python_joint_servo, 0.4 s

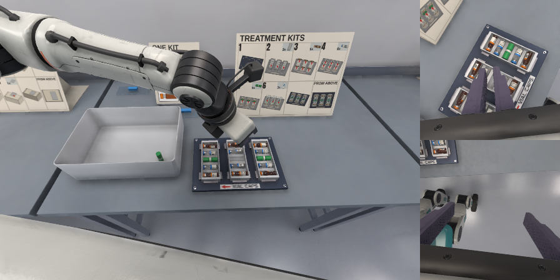R joints 147 72 -105 119 -54 115 -127, 290 -329 322, 0 0 -100, 0 -100 0, 128. L joints 101 27 -100 119 72 -62 56, 438 -23 133, 36 -34 -87, -69 -73 0, 13. Torso joints 386. Base. Head 10 52. Camera 144 13 488, 60 11 -79, 17 -98 0
right.servo_j([2.562, 1.262, -1.828, 2.077, -0.946, 2.015, -2.222])
right.gripper.move(0.128)
left.servo_j([1.760, 0.467, -1.738, 2.082, 1.251, -1.090, 0.975])
left.gripper.move(0.013)
torso.move(0.386)
base.move(0.000, 0.000, 0.000)
head.move(0.175, 0.910)

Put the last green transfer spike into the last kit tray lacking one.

right.servo_j([2.563, 1.260, -1.827, 2.073, -0.944, 2.017, -2.222])
left.servo_j([1.851, 0.408, -1.704, 1.899, 1.637, -1.386, 1.152])
left.gripper.move(0.025)
torso.move(0.384)
base.move(0.000, 0.000, -0.001)
